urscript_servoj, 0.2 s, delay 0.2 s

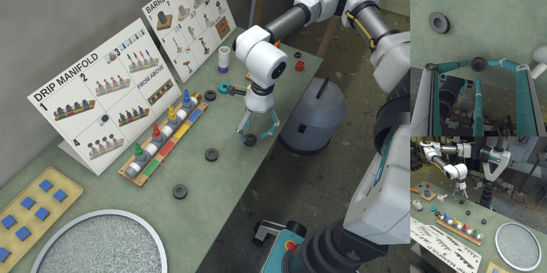R joints 98 54 -97 126 -92 85 -3, 382 -153 49, 0 0 -100, -27 -96 0, 56, tips 0 -34 199, 29 17 199, -30 17 200. Torso joints 278. Base. Camera 224 403 827, 29 -49 -82, -85 -52 1
servoj([1.7065, 0.9492, -1.6859, 2.1988, -1.6057, 1.4915, -0.0515])
rq_move(174)
set_thumb([0.000, -0.034, 0.199])
set_index([0.029, 0.017, 0.199])
set_middle([-0.030, 0.017, 0.200])
set_torso([0.278])
set_base([0.000, 0.000, 0.0000])

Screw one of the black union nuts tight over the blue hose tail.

servoj([1.6988, 0.9525, -1.6894, 2.1994, -1.6139, 1.4855, -0.0624])
set_base([0.000, 0.000, -0.0001])
